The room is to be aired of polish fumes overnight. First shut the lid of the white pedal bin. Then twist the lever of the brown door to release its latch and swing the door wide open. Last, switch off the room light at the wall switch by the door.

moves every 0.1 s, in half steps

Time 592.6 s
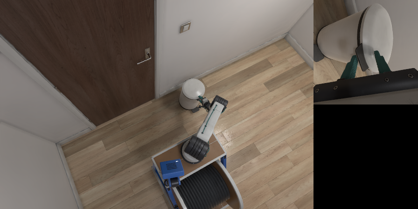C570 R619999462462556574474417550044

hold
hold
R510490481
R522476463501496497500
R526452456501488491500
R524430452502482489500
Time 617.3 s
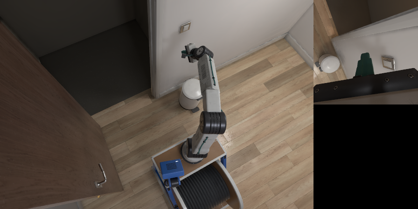C570 R550799460458570557468429563000

R541526606506516498500
R541528604507516497500
R539530607507516497500
R535530607507516497500
R533532607507514497500
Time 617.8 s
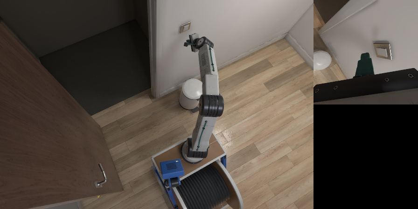C570 R560807488468568566475427563000

R528532605507514497500
R523534605508514499500
R514530596508510499500
R504524582506508498500
R493516560
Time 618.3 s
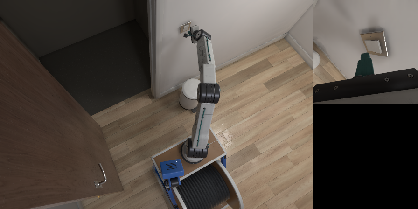C570 R564814513476565572480424562000

R489510543
R493502522503502501500
hold
hold
hold
R501500502
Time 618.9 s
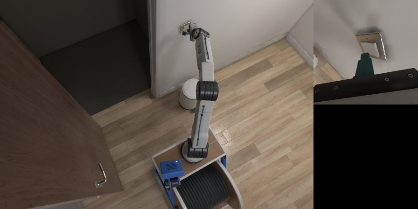C570 R563815517477564573481423561000

R500500506
R502502510
R502502510
R499500509
R497500508
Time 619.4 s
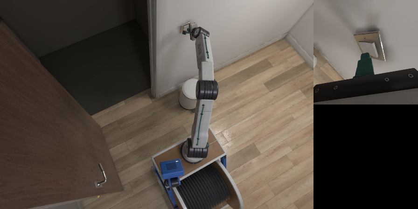C570 R564815519476564573481423561000

R495500508
R495500508
R495498508
R495500508
R495500508
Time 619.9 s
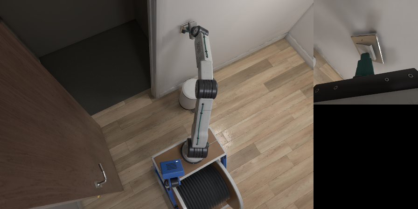C570 R562815522477564573481423561000

R495500508
R495500510
R495500510
R500500500
hold
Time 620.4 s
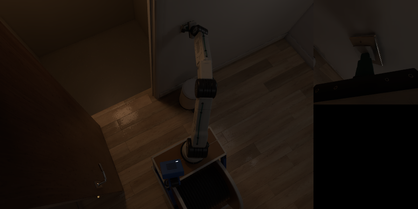C570 R562815523476564573480423561000

hold
hold
hold
hold
R516492470500500500540
R533482440500500500540
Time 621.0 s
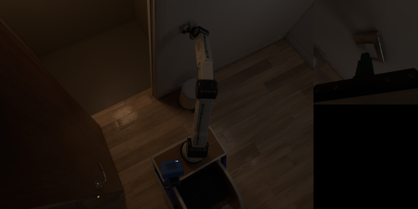C570 R564814518476564573481423561000

R539472425500500500540
R536480428500500500540
R534480433500500500540
R531484443499500498540
R524488456499500498540
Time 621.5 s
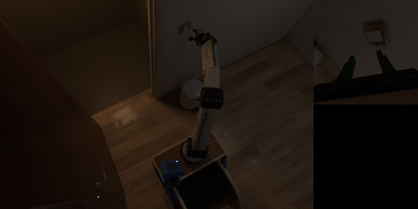C570 R573809501477564573480423561070

R517490467
R511496483498500501500
hold
hold
hold
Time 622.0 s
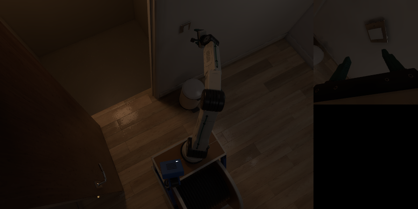C570 R575808498477564573480423561080

hold
hold
R499500498
hold
hold
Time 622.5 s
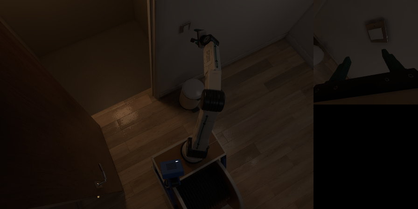C570 R575808497477564573480423561080

done
